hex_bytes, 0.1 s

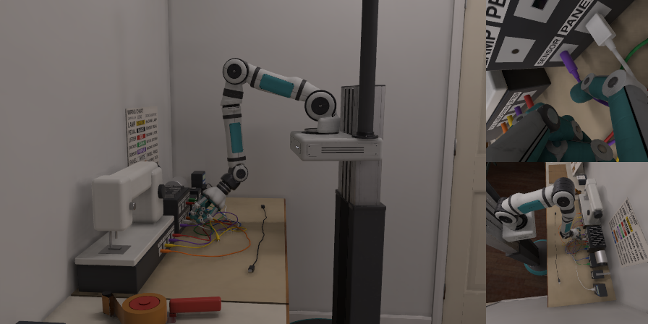R -190 489 1664, -67 69 -26, 74 59 -33, 30, tips 0 25 112, 18 -6 141, -15 -17 77, -13 17 142, -27 -9 147. Base. Camera 561, 0 15 99, 100 0 0

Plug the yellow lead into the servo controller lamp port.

7CC8187CF78F77574ECA5800800800800800800800800800800800800800800800800800800
